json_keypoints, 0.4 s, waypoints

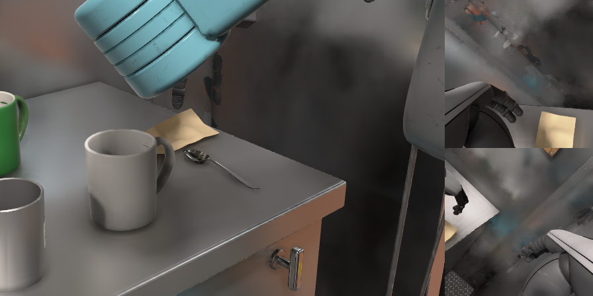R 398 -96 216, 0 0 -100, 100 0 0, 96, tips 15 -12 123, 21 106 124, 4 106 125. L 498 125 87, 14 -4 -99, -79 60 -13, 64, tips 15 -7 124, 21 -86 125, 4 -86 125. Camera -209 740 400, 65 -65 -40, -70 -71 2
{"right": {"points": [398.3, -96.4, 335.9, 340.3, -96.4, 215.9, 456.3, -96.4, 215.9], "thumb": [15.0, -12.0, 123.1], "index": [21.2, 105.6, 124.3], "middle": [4.0, 106.3, 125.3]}, "left": {"points": [481.4, 129.8, 206.0, 464.4, 150.6, 81.7, 530.8, 99.7, 92.7], "thumb": [14.9, -6.8, 124.3], "index": [21.4, -86.1, 125.1], "middle": [4.0, -86.3, 125.4]}}

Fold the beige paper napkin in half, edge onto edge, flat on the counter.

{"right": {"points": [398.2, -96.6, 335.8, 340.2, -96.6, 215.8, 456.2, -96.6, 215.9]}, "left": {"points": [474.1, 106.8, 184.9, 457.2, 115.9, 59.1, 537.0, 92.5, 75.2], "thumb": [15.0, -6.7, 124.3], "index": [21.4, -86.3, 125.1], "middle": [4.1, -87.1, 125.4]}}
